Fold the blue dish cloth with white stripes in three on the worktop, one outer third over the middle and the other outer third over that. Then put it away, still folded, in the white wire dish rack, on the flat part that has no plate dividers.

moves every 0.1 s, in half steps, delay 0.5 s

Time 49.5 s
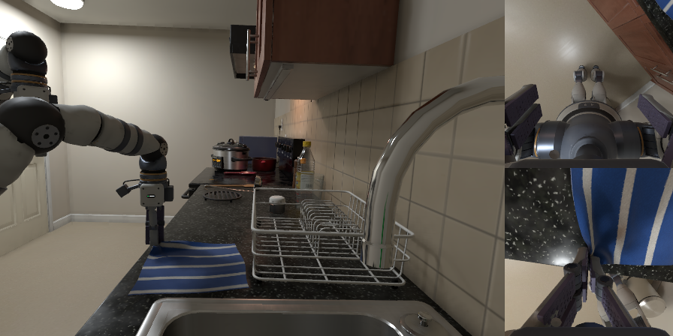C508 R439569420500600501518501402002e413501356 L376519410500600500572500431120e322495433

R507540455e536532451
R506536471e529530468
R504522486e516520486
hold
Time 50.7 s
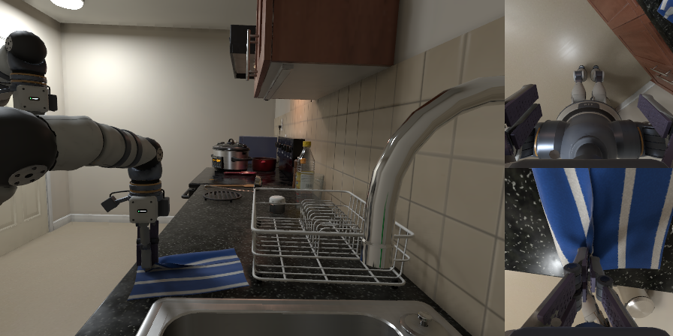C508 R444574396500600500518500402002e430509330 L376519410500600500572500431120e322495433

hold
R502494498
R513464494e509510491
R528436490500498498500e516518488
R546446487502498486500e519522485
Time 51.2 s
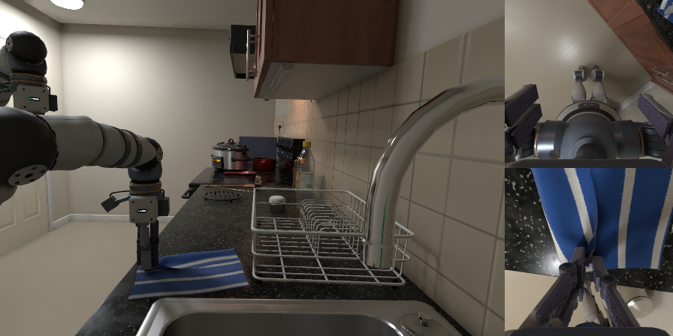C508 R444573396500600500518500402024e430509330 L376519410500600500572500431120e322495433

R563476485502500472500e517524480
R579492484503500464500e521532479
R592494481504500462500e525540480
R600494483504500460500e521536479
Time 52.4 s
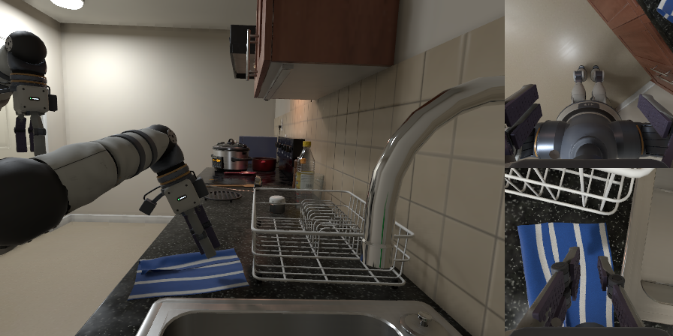C508 R483561388547588506519497402024e439524320 L376519410500600500572500431120e322495433

hold
R502510500501486504500
R498518498502472512500
R497522493504466517500
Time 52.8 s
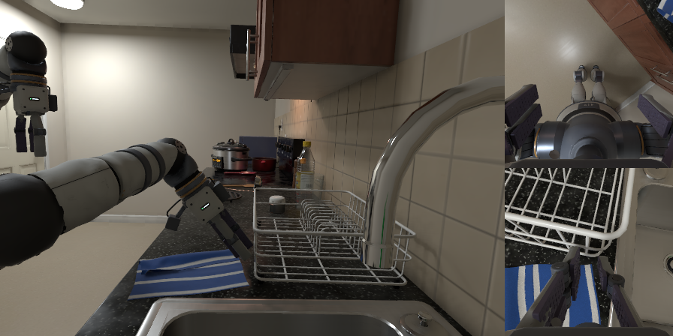C508 R495561385561579508519495402024e440526317 L376519410500600500572500431120e322495433

R495518493504466517500
R495518495504466517500
R497520495504466517500
R497520495503466519500
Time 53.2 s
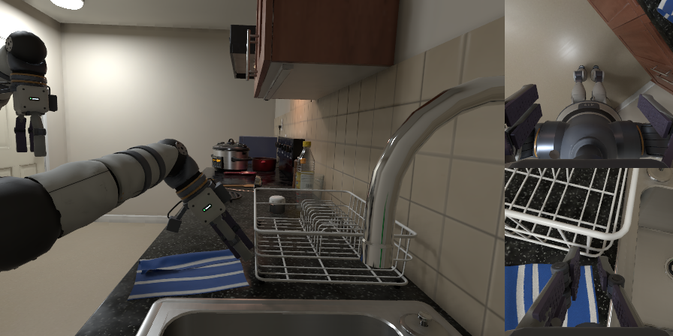C508 R495563385557581514528496404024e440528314 L376519410500600500572500431120e322495433

R497520495504466517500
R496522497504470515500
R498526498502476512500
R498532498
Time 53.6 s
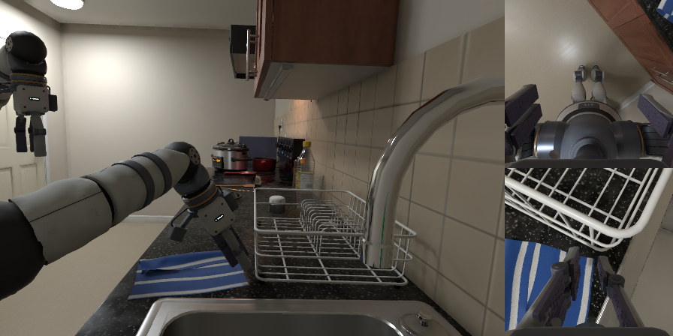C508 R494567384541587528551503414024e440532309 L376519410500600500572500431120e322495433

R498536500500496502500
R498524500
hold
hold
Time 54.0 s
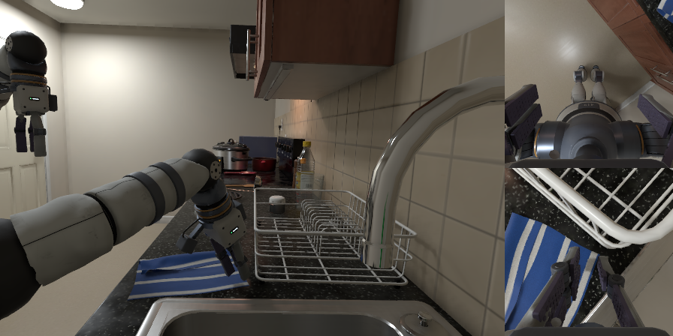C508 R494571383524590537568512428024e441535308 L376519410500600500572500431120e322495433

hold
R502512498498500500476
R500512500
R498512502
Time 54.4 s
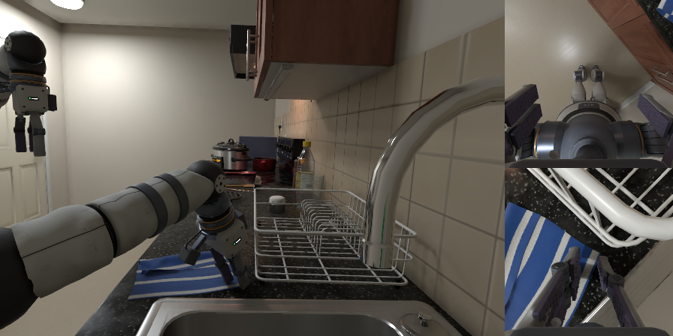C508 R493575383523589539569513429024e441537308 L375519410500600500572500431120e322495433

R495512505
R493512507
R495512503
hold
R498510502
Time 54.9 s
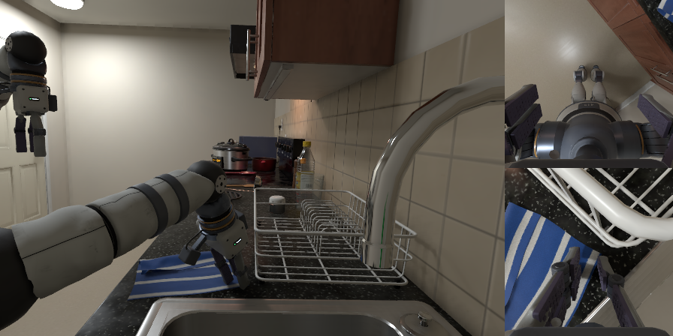C508 R493575383523589539569513429023e441537307 L376519410500600500572500431120e322495433

R498506502
R498504502498504502500
R501496504496516501500e504496515
R501488508492530501500
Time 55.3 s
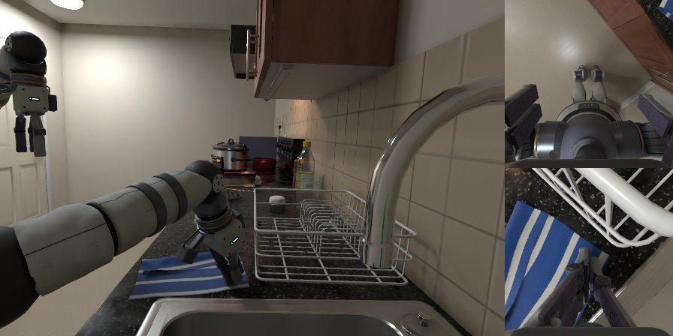C508 R492575384523589538569513429000e441536308 L376519410500600500572500431120e322495433

R502482512490536500500
R500480512488538500500
R500482510488538500500
R502482510488538500500
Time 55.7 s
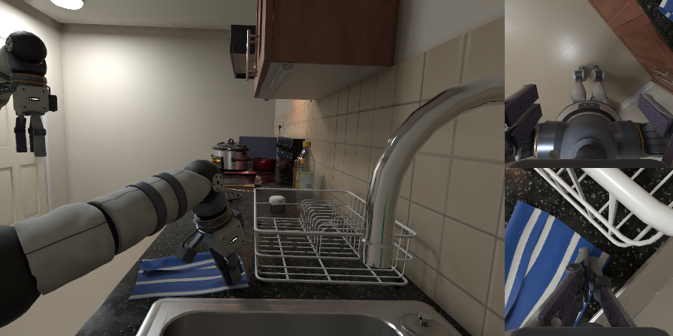C508 R492575385523590537568512427000e442536309 L376519410500600500572500431120e322495433

R502482512488538498500
R500482514488534496500
R497480520494524487500
R492480523500512476500
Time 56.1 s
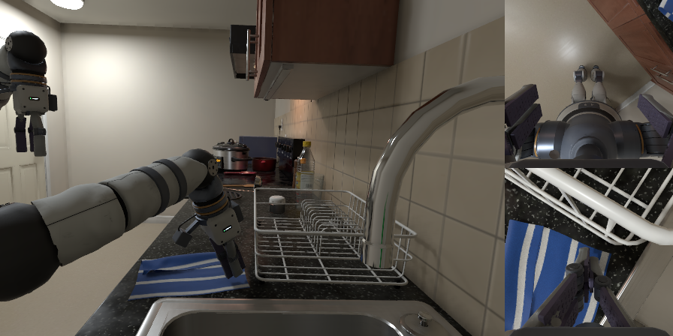C508 R492571387530592523547507412000e441530317 L376519410500600500572500431120e322495433

R490480529503504468500
R487480530505500468500e494490497
R489484533504498484500e499496510
R493488531503498505500
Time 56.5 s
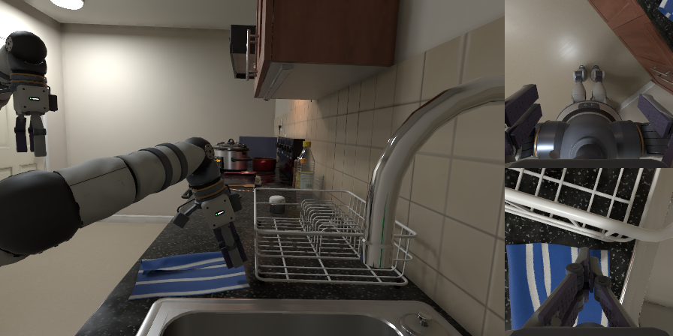C508 R492567390536593507523499403000e440524327 L376519410500600500572500431120e322495433

R496492530503498523500
R498496528503498535500
R498496530504498539500
R497498532505498537500
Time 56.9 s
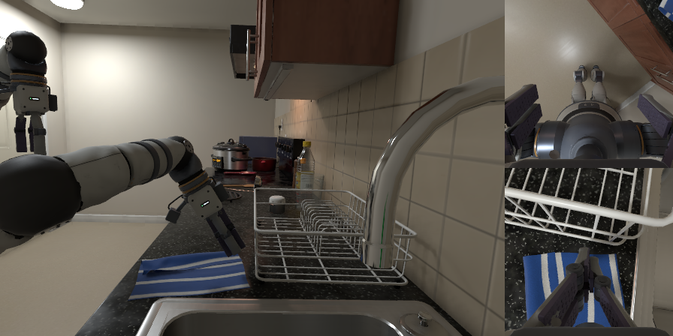C508 R490563396555583508519497402000e439522328 L376519410500600500572500431120e322495433

R494502538503498531500
R493510544504500525500
R488526551504500515500
R488538551503500505500
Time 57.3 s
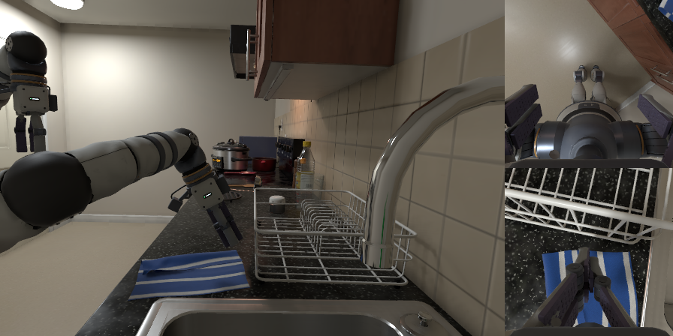C508 R489561402539592509520502402000e438522339 L376519410500600500572500431120e322495433

R493544535500500502500
R497542518
R501526506500500502500
R502508500
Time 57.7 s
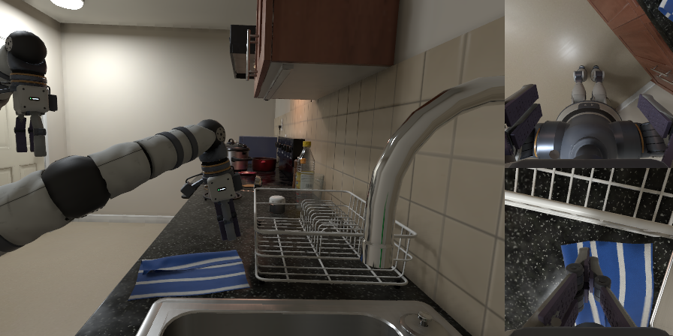C508 R487563410517598512520509402000e435526355 L376519410500600500572500431120e322495433

R500500500500500500500
R500500500
R501496496500500500524
R503470482498500498500
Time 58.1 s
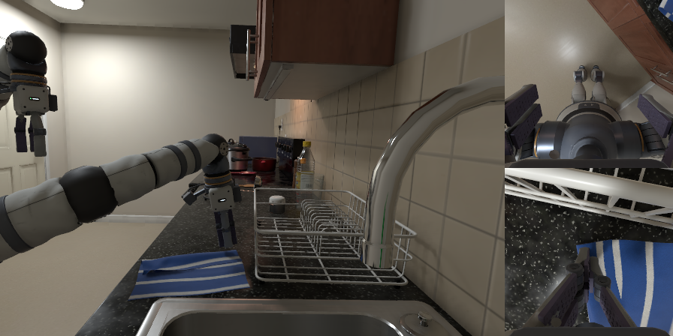C508 R486571417515598512520509402000e435530359 L376519410500600500572500431120e322495433

R505444464497500493500
R509450441495496481500e515466425
R510476421490494472500
R512488407489492468500
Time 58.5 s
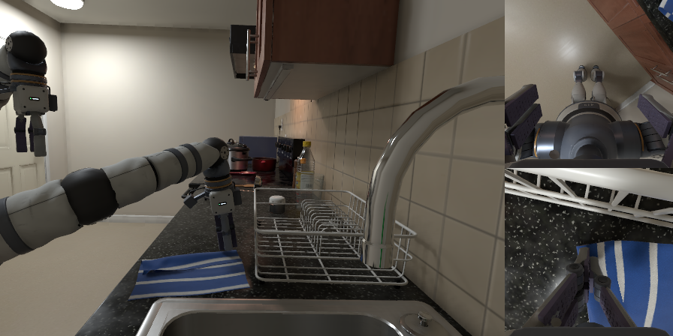C508 R486572417515598512520509402000e435530359 L376519410500600500572500431120e322495433

R511490403489492468500
R511492401489492466500
R512494407488494470500e501514401
R509496441492496483500e505522442
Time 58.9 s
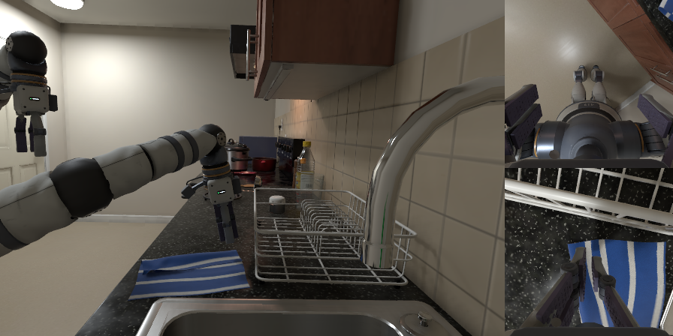C508 R487563407524597510522504403025e438524344 L376519410500600500572500431120e322495433

hold
hold
hold
R498512498500500514500
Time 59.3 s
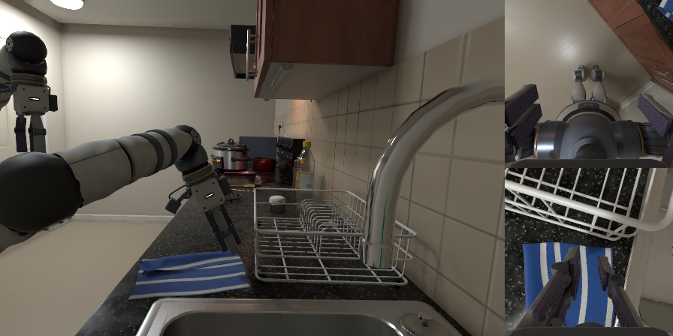C508 R490561387547588505527491404024e439523320 L376519410500600500572500431120e322495433

R497524495504498527500
R496528497505498533500
R496528497505498535500
R496528497505498535500
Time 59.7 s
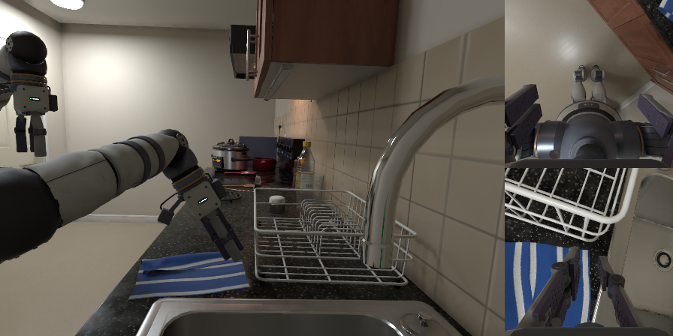C508 R491561382551586504528488405024e439524318 L376519410500600500572500431120e322495433

R498530498505498533500
R498530498504500525500
R498530498503500519500
R500532498
